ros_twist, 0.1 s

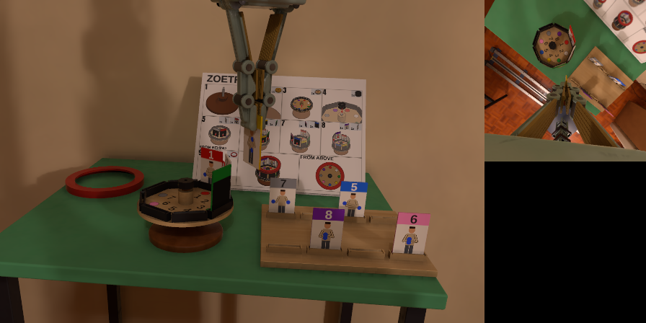R 575 439 250, 0 0 -100, 54 -84 0, 1. Camera -74 413 377, 95 6 -30, 7 -100 3

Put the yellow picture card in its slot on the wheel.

twist: {linear: {x: 0.002, y: 0.034, z: 0.002}, angular: {x: 0.07, y: 0.02, z: -0.72}}
gripper: {position: 0.000}
